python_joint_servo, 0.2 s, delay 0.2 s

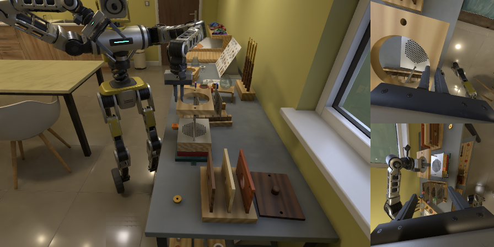R joints 161 54 -120 135 -60 44 -86, 329 -68 465, 45 58 -69, -12 -72 -68, 75. L joints 102 23 -103 74 -77 85 19, 529 117 259, 0 0 -100, -50 -87 0, 13. Torso joints 436. Base. Camera 1241 -235 653, -74 40 -55, 47 88 0
right.servo_j([2.806, 0.944, -2.089, 2.361, -1.040, 0.761, -1.493])
right.gripper.move(0.075)
left.servo_j([1.787, 0.406, -1.797, 1.299, -1.346, 1.491, 0.340])
left.gripper.move(0.013)
torso.move(0.436)
base.move(0.000, 0.000, 0.000)

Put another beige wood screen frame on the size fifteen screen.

left.servo_j([1.715, 0.404, -1.826, 1.309, -1.399, 1.416, 0.354])
left.gripper.move(0.000)
